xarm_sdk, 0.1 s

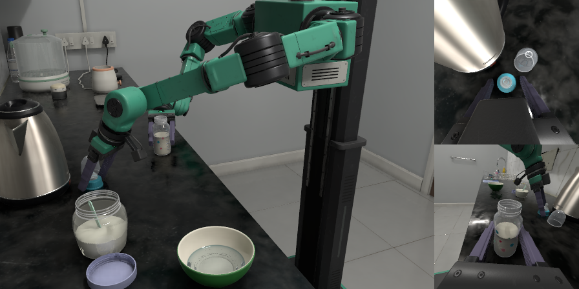R 436 -66 45, 25 94 -24, 96 -26 0, 47. L 634 50 18, 36 -35 -87, -71 -71 0, 60. Camera 656 912 441, -34 -86 -38, -93 37 0
right.set_servo_cartesian([435.6, -65.7, 44.7, -179.2, -76.3, 74.0])
right.set_gripper_position(502)
left.set_servo_cartesian([633.6, 49.9, 18.5, -179.7, -30.0, -45.1])
left.set_gripper_position(638)

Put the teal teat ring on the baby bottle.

right.set_servo_cartesian([435.6, -65.6, 44.9, -179.3, -76.3, 74.1])
right.set_gripper_position(451)
left.set_servo_cartesian([633.6, 49.8, 18.8, -179.6, -30.1, -45.2])
